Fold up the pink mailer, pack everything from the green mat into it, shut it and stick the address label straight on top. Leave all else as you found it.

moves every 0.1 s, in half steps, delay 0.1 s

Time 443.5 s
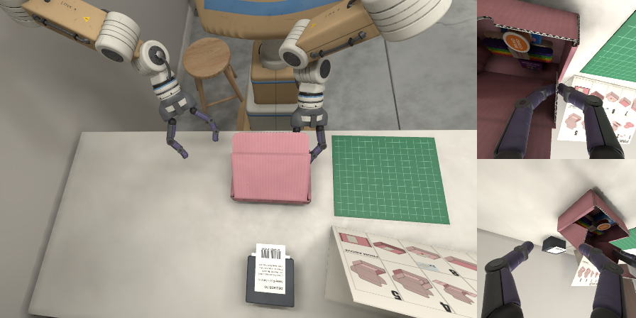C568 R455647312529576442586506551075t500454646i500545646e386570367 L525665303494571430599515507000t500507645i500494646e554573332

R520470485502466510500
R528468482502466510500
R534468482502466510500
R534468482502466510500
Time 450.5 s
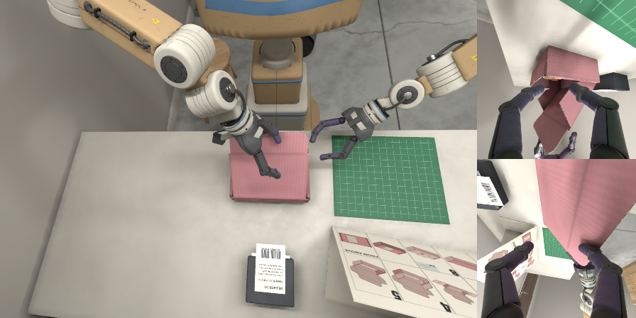C568 R505638298544588484508514599074t500454646i500545647e433558342 L536671314422555472537505407041t500529646i500472646e632594348

Ri500501500 L486504507484514526500
L488504508488512523500
Ri500502500 L491504507490510518500
L494502504
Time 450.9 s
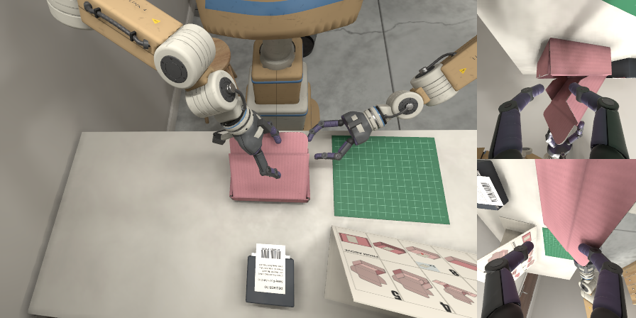C568 R505638298544588484508514599074t500454646i500545647e433558342 L533672315411539475528501404041t500529646i500472646e631602350

L497500503498500504500
hold
hold
hold
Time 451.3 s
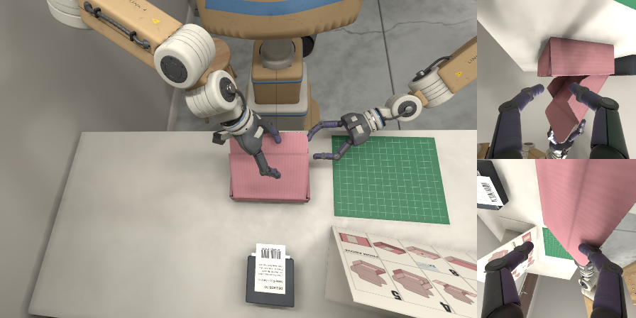C568 R505638298544588484508514599074t500454646i500545647e433558342 L533672316410536475527501404041t500529646i500472646e630605351

Ri500502500
hold
R496498505i500503500
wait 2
Ri500503499
hold
L488498503
Ri500503500 L471502502
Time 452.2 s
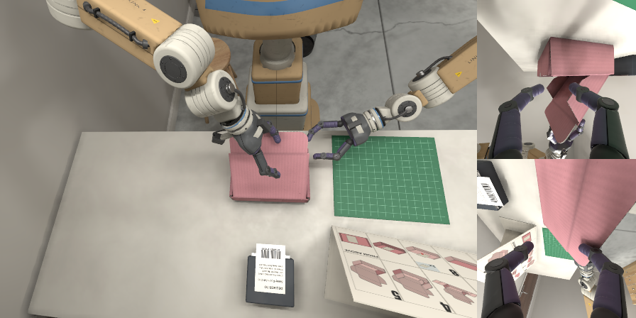C568 R505638298544588484508514599075t500454646i500545646e432558342 L533672316410536475527501404041t500529646i500472646e630605351

L457508503498502499500
L455510502
L464506502
hold
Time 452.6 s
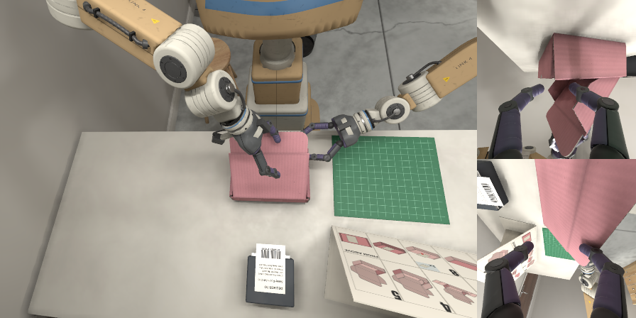C568 R505638298544588484508514599076t500454646i500546646e432558342 L526674316410536476526500403041t500529646i500472646e626608348

L495498502
Ri500502501
hold
L499500502
L499504502
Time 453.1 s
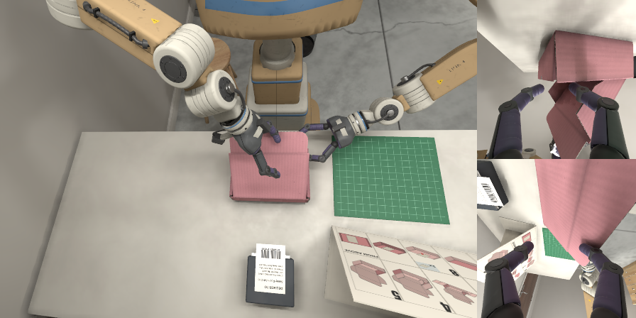C568 R505638298544588484508514599076t500454646i500546647e432558342 L524674316410536476526500403041t500529646i500472646e624609347

L499508502
L501508503
L501506503
hold
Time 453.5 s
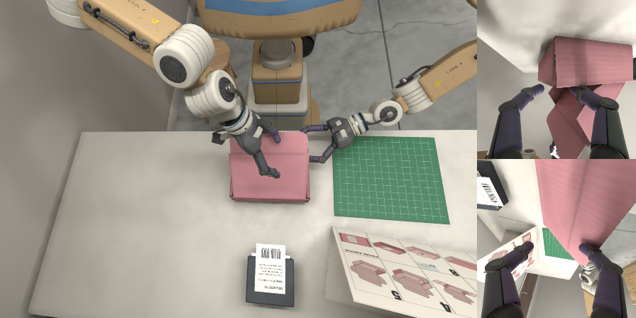C568 R505638298544588484508514599075t500454646i500546647e432558342 L524676315410536476526500403040t500529646i500472646e624610348

hold
R499502508 L500502504t500500501
R499504513 L500504504
R499508517i500502499
R498510519i500502499
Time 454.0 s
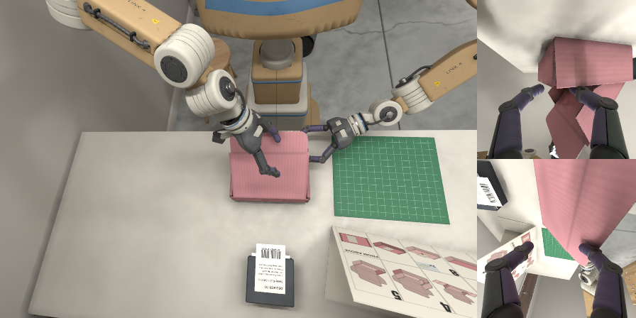C568 R505639299544588484508514599075t500454646i500545647e432558342 L524676315410535475526499403040t500528646i500472646e624610348

R498514521
R499514522
R500514520
R500514520i500504500
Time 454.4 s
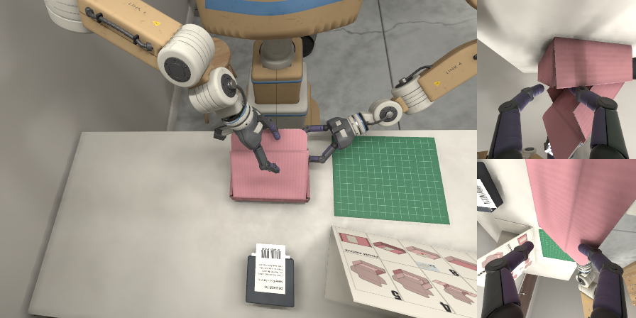C568 R505642302544588484508514599074t500454646i500544646e431559342 L524676315410535475526499403040t500528646i500472646e624610348

R499516517
R499518517
R499518517i500505500
R497518516 Lt500500499
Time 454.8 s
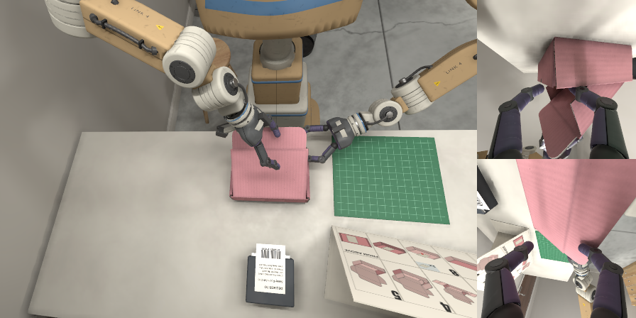C568 R505645306544588484508514599074t500454646i500544646e430561342 L524676315410535475526499403040t500528646i500472646e624610348

R497522516
R494524513i500507501 Lt500501500
R495524511
R497518507i500508501
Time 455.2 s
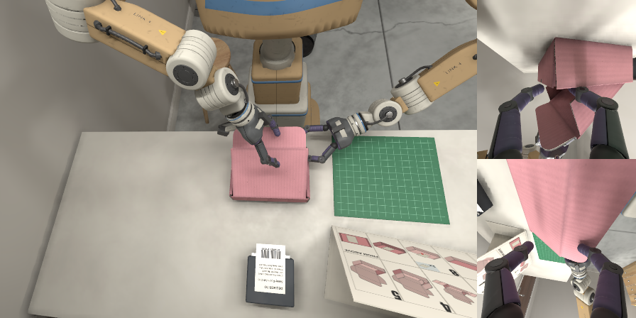C568 R505649308545588484508514599072t500454646i500543646e429564341 L524677316410535476526499403039t500527645i500472646e624610348

R497512507499500502500i500509501 Lt500502500
Ri500510501
Ri500510501
Ri500510501 Lt500502501
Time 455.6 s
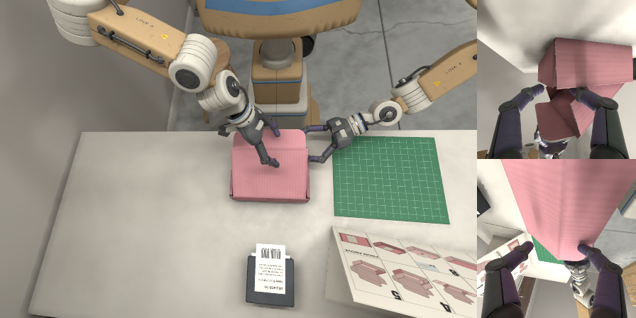C568 R505651309544588484508513599073t500454646i500544647e429565341 L524677316410535476526499403040t500528646i500472646e624610348

Ri500509500
hold
hold
R497506501i500505500
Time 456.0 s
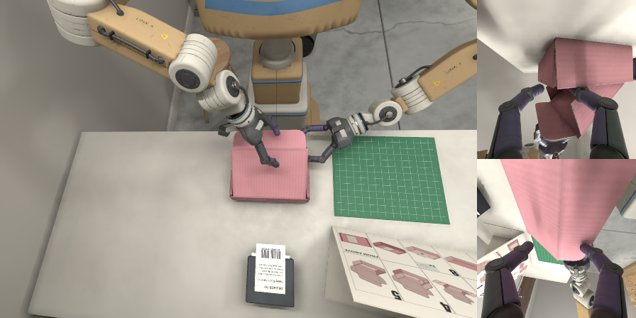C568 R505651309544588484508513599077t500454646i500548647e429565341 L524677316410535476526499403040t500529646i500472646e624610348

R500510500
R500516500i500503500
R500520500
R498522499i500502500
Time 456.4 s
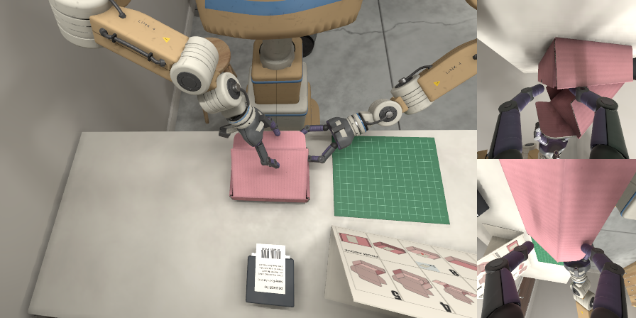C568 R505652308544588485508513599079t500454646i500549647e430566341 L524677316410535475526499403040t500529646i500472646e624610348

R496522494i500501500
R495520491i500499500
R496518489i500498500
R497516488i500497501 Lt500501500
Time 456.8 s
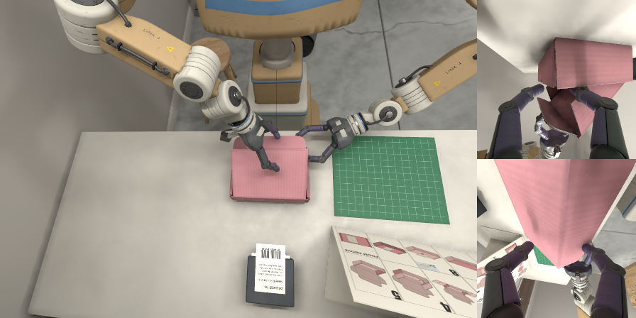C568 R505656307544588485508513599080t500454646i500551646e430569340 L524676316410535475526499403040t500529646i500472646e624610348

R496514483i500495501
R496512485i500494501
R497508488i500493501
Ri500491500
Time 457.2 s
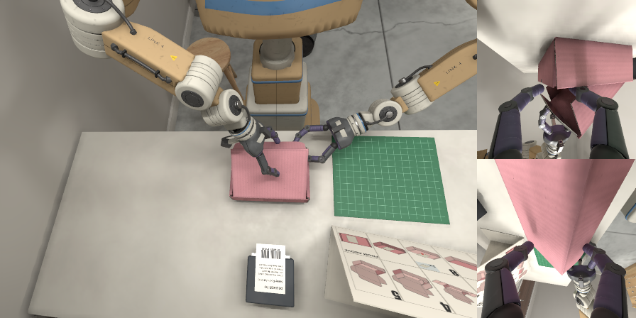C568 R505659305544588485508513599081t500454646i500552647e432571340 L524676316410535475526499403041t500529646i500472646e624610348

R497502497i500490500
Ri500489500
hold
R497498497i500489500
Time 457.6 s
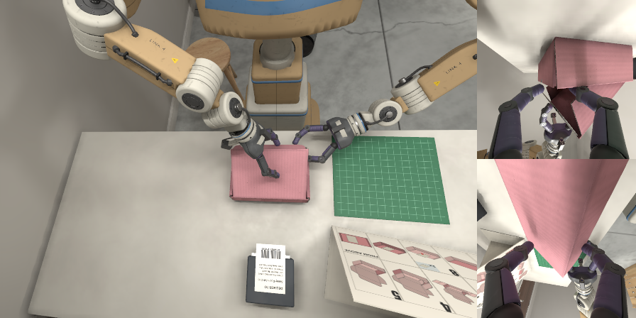C568 R505660304544588485508513599079t500454646i500549646e432572340 L524676316410535475526499403041t500529646i500472646e624610348

hold
Ri500489500
hold
Lt500499500
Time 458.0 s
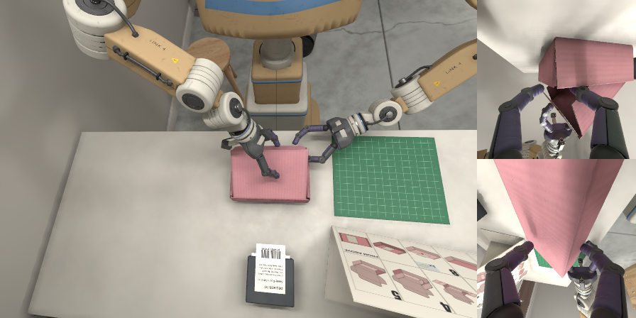C568 R505660304544588485508513599076t500454646i500547646e432572340 L524676315410535475526499403041t500529646i500472646e623610348

hold
hold
R497504492512500498500i500491501
R498512488522500499500 L500504504
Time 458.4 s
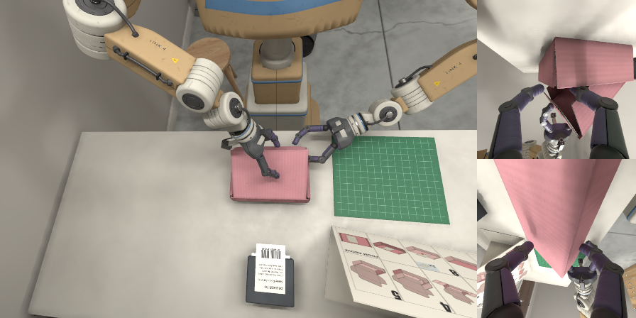C568 R505660304544588485508513599075t500454646i500546646e432572340 L524676315410535475526499403041t500529646i500472646e623610348

R499514487528498497500
R498514488526498496500
R499508493516500498500i500492500
Ri500493500
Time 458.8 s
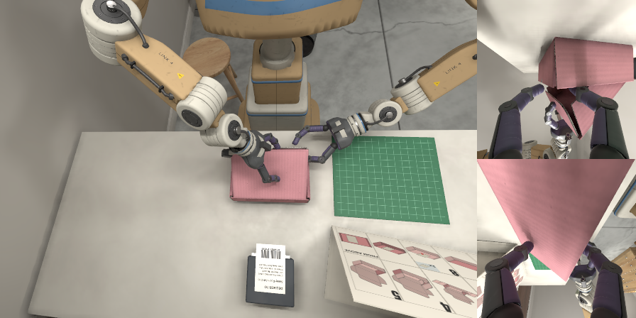C568 R505663302546589501507495600074t500454646i500544647e438576339 L524676315410535475526499403040t500529646i500472646e623610348

hold
hold
L509496508e503492499
Ri500494500 L519490511
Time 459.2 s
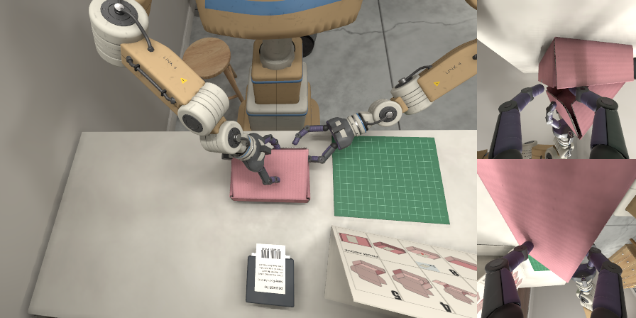C568 R505663302546589504507492599074t500454646i500544647e439577339 L524676315410535475526499403040t500529646i500472646e623610348

Rt500501500 L537484514
Ri500495500 L550478515t500499499
Ri500495499 L546476514
L528480510
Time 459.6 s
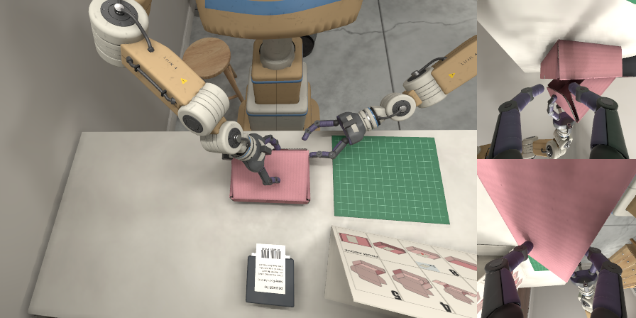C568 R505663302546589504507492599074t500453646i500544647e439577339 L532673318410536475526500404040t500528646i500472646e629606350

Ri500496499 L511488505t500501500
Ri500496500 L503494503t500501501
Rt500502499
hold
hold
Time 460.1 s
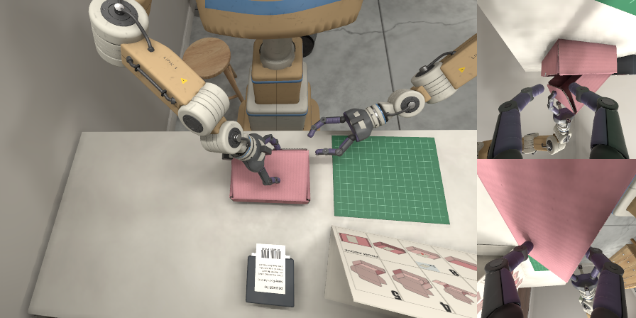C568 R505663302546589504507492599075t500454646i500545646e439577339 L535672319410536476526500403041t500529646i500472646e632604352

R497502503496500500500
R497506507494500499500
R497510512489498500500t500501501i500495501
R496514514487498501500
R496516514484500502500
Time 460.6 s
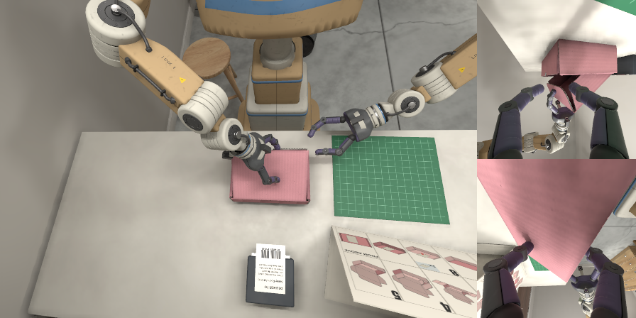C568 R505665303546589500507496600075t500454645i500546646e437577339 L535672319410536476526500403041t500529646i500472646e632604352

R497516512484500502500
R498512510487500501500i500496500
R497508507491500500500t500505500i500492500
R498504505t500507500i500491500
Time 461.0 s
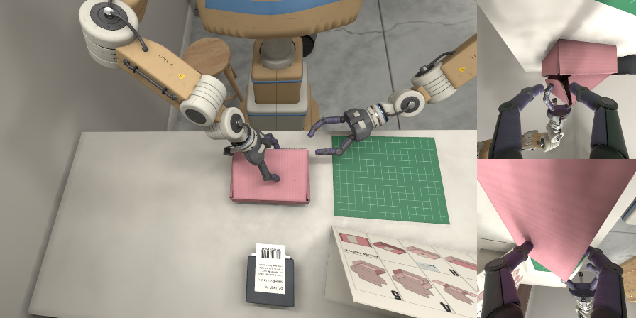C568 R505667304545589491506507600076t500453646i500546647e434578339 L535672319410536476526500403041t500529646i500472646e632604352

hold
Rt500506500
hold
Ri500491499
